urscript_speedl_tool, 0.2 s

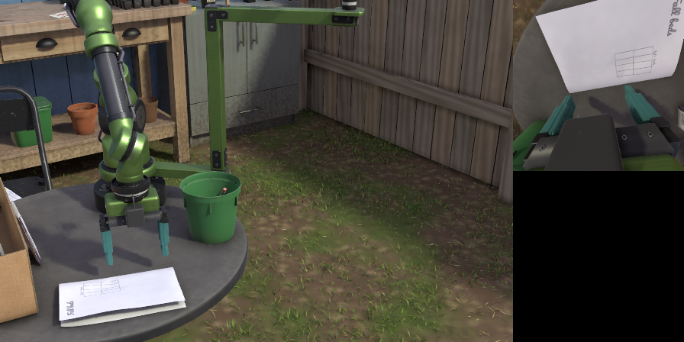R -235 626 1053, 0 100 0, -96 0 -29, 94. Camera 674, 0 40 92, 100 1 0

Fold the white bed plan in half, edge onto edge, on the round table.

speedl(in_tool([0.003, 0.141, 0.005, 0.00, 0.00, -0.05]), a=5)
rq_move(0)
